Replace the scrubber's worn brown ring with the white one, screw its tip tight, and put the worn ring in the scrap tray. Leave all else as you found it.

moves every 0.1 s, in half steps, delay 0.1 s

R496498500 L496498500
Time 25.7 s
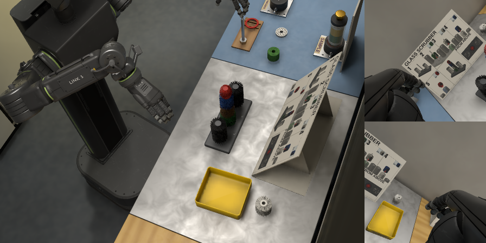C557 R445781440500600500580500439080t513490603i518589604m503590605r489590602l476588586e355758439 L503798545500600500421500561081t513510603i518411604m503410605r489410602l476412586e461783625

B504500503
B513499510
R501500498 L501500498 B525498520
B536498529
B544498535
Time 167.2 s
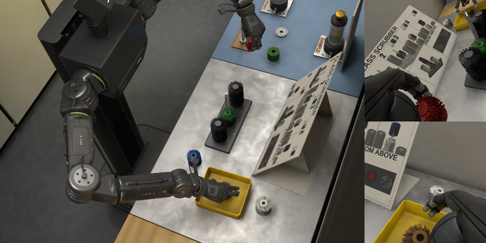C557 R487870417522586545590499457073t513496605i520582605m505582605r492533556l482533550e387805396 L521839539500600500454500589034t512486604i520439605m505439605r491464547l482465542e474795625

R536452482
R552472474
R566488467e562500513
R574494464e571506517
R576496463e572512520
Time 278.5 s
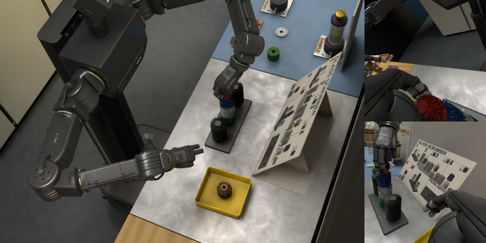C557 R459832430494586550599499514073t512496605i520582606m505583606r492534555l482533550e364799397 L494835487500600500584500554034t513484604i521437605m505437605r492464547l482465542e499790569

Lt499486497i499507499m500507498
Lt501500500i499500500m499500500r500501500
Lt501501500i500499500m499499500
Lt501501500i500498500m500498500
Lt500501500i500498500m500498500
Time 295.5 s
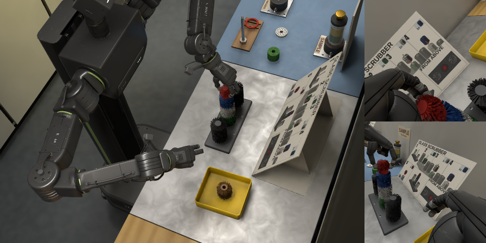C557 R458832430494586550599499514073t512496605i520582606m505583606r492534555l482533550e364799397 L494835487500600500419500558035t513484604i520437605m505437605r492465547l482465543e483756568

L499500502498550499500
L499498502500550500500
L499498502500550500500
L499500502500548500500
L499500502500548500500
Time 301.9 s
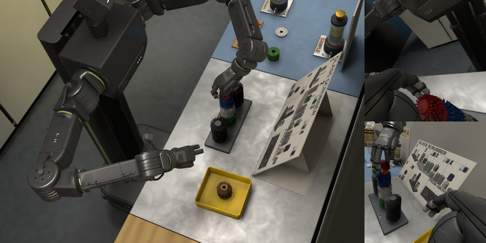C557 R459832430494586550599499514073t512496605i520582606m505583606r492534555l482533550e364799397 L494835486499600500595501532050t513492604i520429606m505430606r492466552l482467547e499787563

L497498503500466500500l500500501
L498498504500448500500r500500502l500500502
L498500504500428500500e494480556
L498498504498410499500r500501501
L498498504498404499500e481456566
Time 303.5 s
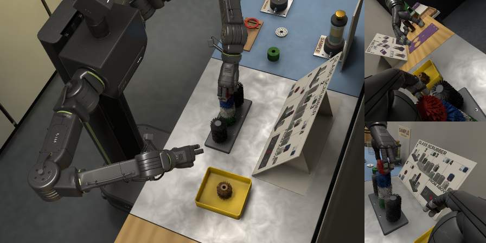C557 R459832430494586550599499514073t512496605i520582606m505583606r492534555l482533550e364799397 L494835487500600499530501595050t513492604i520429606m505430606r492467555l482467550e493774580

Lt500495500m500506500
Lt500495500i500504500m500506500
Lt500496500i500505500m500506500
Lt500496500i500505500m500506500
Lt500501500i500506499m500501499
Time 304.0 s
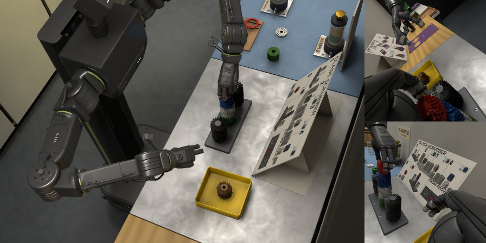C557 R459832430494586550599499514073t512496605i520582606m505583606r492534555l482533550e364799397 L494835487500600499530501595039t513487605i520434606m505436606r492467555l482467550e493774580

Li500507500
Lt500499500i500501500m500502499
Lt501486498i499505499m500508498r500500499l500500499
Lt502476495i499510498m500513497r500500497l500500498
Lt502475494i499512497m500513496l501500498
Lt502476494i499512497m500514496l501500498
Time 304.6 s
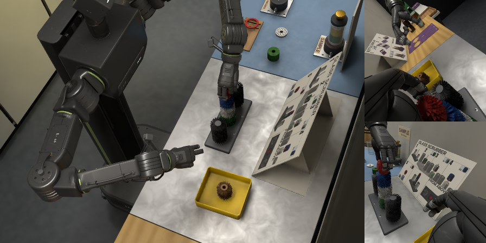C557 R458832430494586550599499514073t512496605i520582606m505583606r492534555l482533550e364799397 L494835487500600499530501595035t513486605i520438606m505438605r492467554l482467549e493774580

Lt501475494i498513497r500500498l501499498
Lt501475493r500500498
Lt501474493r500500498l500500498
Lt502473492m499515495r500500498l500500498
Li499514497r500500498
Lt502472492r500500498l500500498
Lt502472491i498514496r500499498
Lt502471491m500516495l500499498
Li498515496
Lt502470490m500517494r499499499
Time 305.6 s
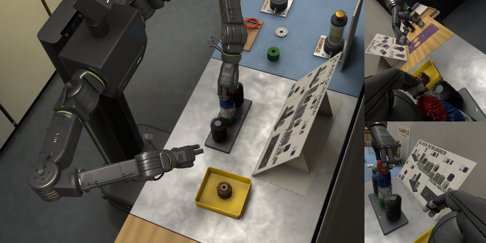C557 R458832430494586550599499514073t512496605i520582606m505583606r492534555l482533550e364799397 L494835487500600499530501595034t513485605i520439605m505438606r492466548l482466543e493774580

hold
Lt502469490i498516496
L499500502500502500500t502468489m500518494r500499499
L499500502500508500500i498517495e502502494
L501500503500512500500
L501500503500514500500
L498500504500516500500
L498500504500516500500
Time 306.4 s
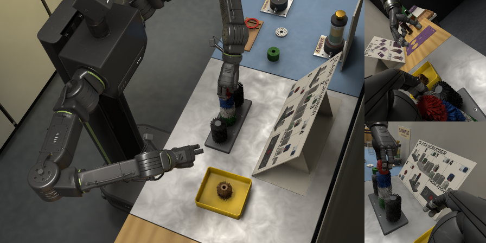C557 R458832430494586550599499514073t512496605i520582606m505583606r492534555l482533550e364798397 L494835486499600499535501594034t515485605i520439605m506439606r492464547l482465543e494775579

L498500504500516500500
L498500504500516500500
L498500504500516500500
Lt497467488r500499500
L498500504500510500500
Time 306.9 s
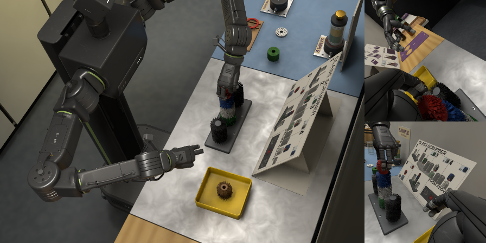C557 R458832430494586550599499514073t512496605i520582606m505583606r492534555l482533550e364799397 L494835486500600500543500590034t516485605i520439605m505439606r492464547l482465543e495777578

hold
L498500504500508500500
hold
L498500504500506500500t496467488m499516494
L498500504500506500500
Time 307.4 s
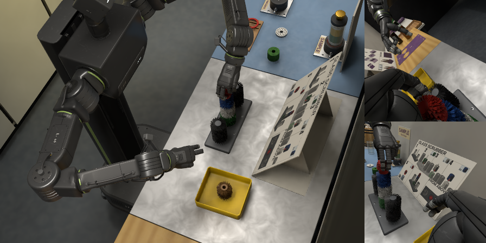C557 R458832430494586550599499514073t512496605i520582606m505583606r492534555l482533550e364799397 L495835486499600500548500587034t516485605i520439605m505439606r492464547l482465543e495779578

L498500504500506500500
L498500504500508500500t495468488
hold
L498500504500508500500
L498500504500508500500t494468488
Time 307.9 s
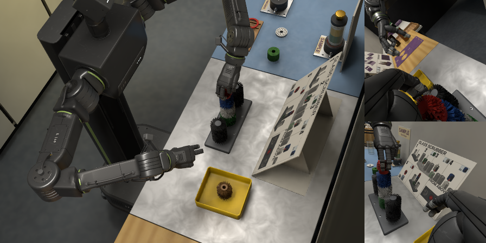C557 R458832430494586550599499514073t512496605i520582606m505583606r492534555l482533550e364799397 L494835486499600500551500586033t516484604i520439605m504439606r492464547l482465543e496779577

L498500504500512500500
L498500504500514500500
L499500502498516499500
L499500502500518500500
L499500502500518500500
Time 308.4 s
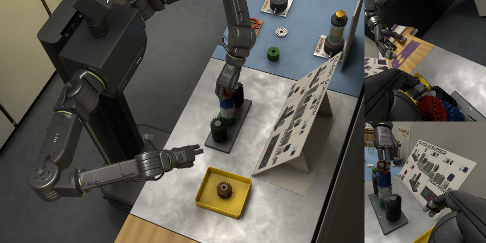C557 R458832430494586550599499514073t512496605i520582606m505583606r492534555l482533550e364799397 L494835487499600500557501582034t515485604i520439605m504439606r492464547l482465543e496781577

L498500504500518500500t494467488
L499500502500516500500e502502486
L499500502500516500500
hold
L499500502500510500500t493467488i499516496m501516494
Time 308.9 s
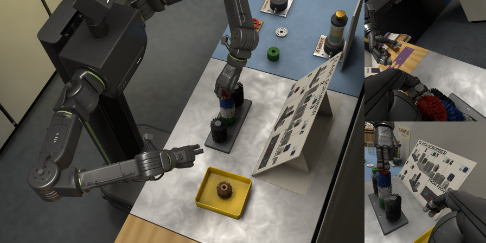C557 R458832430494586550599499514073t512496605i520582606m505583606r492534555l482533550e364799397 L494835487499600500566501576034t515485604i520439605m504439606r492464547l482465543e497782575

L499500502501508498500
L499500502501508498500
L499500502500508500500
L499500502500508500500
L499500502500508500500t492467488
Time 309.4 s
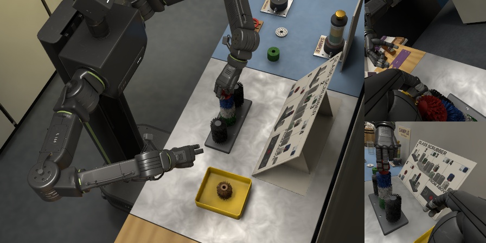C557 R458832430494586550599499514073t512496605i520582606m505583606r492534555l482533550e364799397 L494835486500600500569500572034t514485604i520439605m504439606r492464547l482465543e497782573

hold
L499500502500500500500
hold
hold
hold
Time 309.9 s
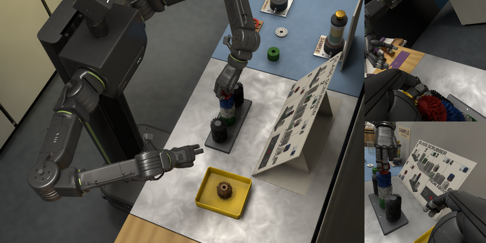C557 R458832430494586550599499514073t512496605i520582606m505583606r492534555l482533550e364799397 L494835487499600500570501572034t514485604i521439605m504439606r492464547l482465543e497782573

hold
Lt496470490i498514496m500515495
Lt496486497i499507499m501507498
Lt500501500i500499500m500500501
Lm500499500
Lt499501500i500498500m500498500
Lt498501500i500498500m500498500
Lt499503500i500496500m500496500
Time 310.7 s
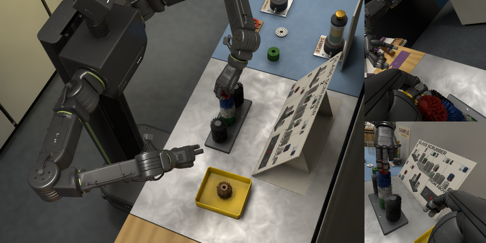C557 R459832430494586550599499514073t512496605i520582606m505583606r492534555l482533550e364799397 L494835486499600500570500571039t515487605i520437605m504437606r492464547l482465543e497783573

Lt498508500i500491500m500492500r500501503l500500502
Lt499510500i500490500m501490499l500501502
Lt499506500r500502506l500502505
Lr500501503l500501503
hold
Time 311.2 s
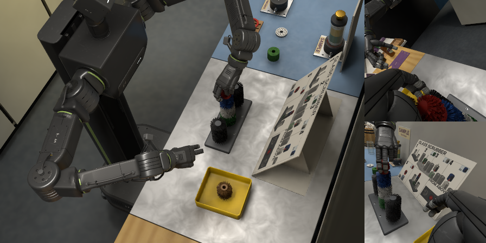C557 R458832430494586550599499514073t512496605i520582606m505583606r492534555l482533550e364799397 L494835486499600500570500571058t513496605i520426606m505426605r492465551l482467546e497783573

Lr500500502l501500501
Ll501500501
hold
Lr500500502l500500501
Ll500500501
Ll500500502
hold
Rt500495499i500505499m500504499 L498494504t500504500i499496500m500496500
Rt500493499i500506499m500507500 L499484502t500510500i499490500m500490500
Ri500506499 L499472502t500514499i500486499m500485500
L499454502m500489500
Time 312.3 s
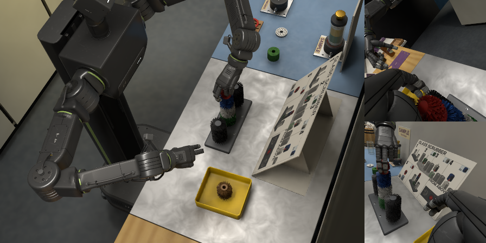C557 R459832430494586550599499514080t512492604i520586605m505586605r492534555l482533550e364799397 L494834486499600500570500571067t512500605i520421606m505422605r492466555l482467550e497782573

L498438504i500495499
L501426509e488468502
L505422519500496500500r500501500
L516436539500484500500
L527452559500470500500
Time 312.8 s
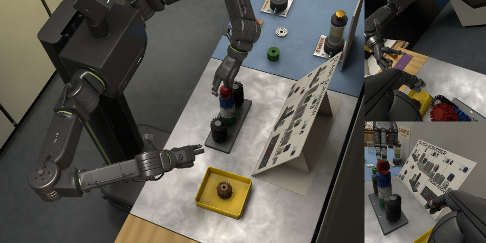C557 R459832430494586550599499514080t512490603i520589604m505589606r492534555l482533550e364799397 L495823487500600500570500572081t512510603i520411604m505411605r492466555l482467550e495778574

L536472578500460500500e478490584
L542486591500456500500e473498595
L543492599500454500500e470504598
L544494601500454500500e466508596
L545492599500454500500
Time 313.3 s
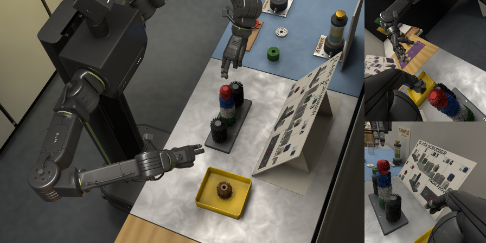C557 R459832430494586550599499514080t512490603i520589604m505589606r492534555l482533550e364799397 L502817501500600500550501587081t512511603i520411604m505411605r492467555l482467550e491776590

L546494597500454500500
L546494597500454500500
L546496597500454500500
L544494597502454501500e459520567
L543494594503456499500e460520559
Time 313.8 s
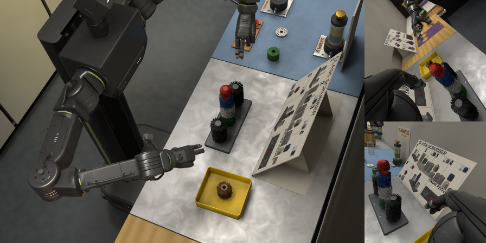C557 R459832430494586550599499514080t512490603i520589604m505589606r492534555l482533550e364799397 L512815521500600499520501598081t512511603i520411604m505411605r492467555l482467550e484780608

L539494584503460499500e464518550
L531496570501466498500e473520538
L524496556500474500500e479516528
L517498542500480500500
L509498525
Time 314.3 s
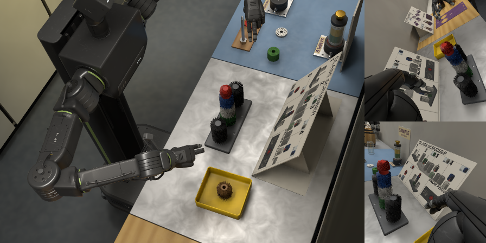C557 R459832430494586550599499514080t512490603i520589604m505589606r492534555l482533550e364799397 L520815536500600499493501600081t512511603i520411604m505411605r492467555l482467550e477784619

L503498512
hold
hold
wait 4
L496498498
R496498498
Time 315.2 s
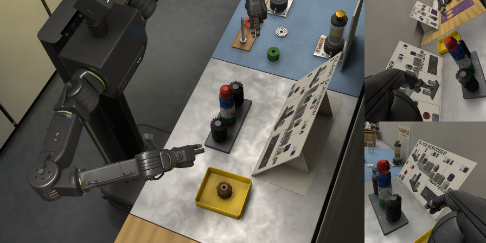C557 R459832430494586550599499514080t512490603i520589604m505589606r492534555l482533550e364799397 L522815540500600499488501599081t512511603i520411604m505411605r492467555l482467550e476785620

hold
hold
R497500501
hold
hold
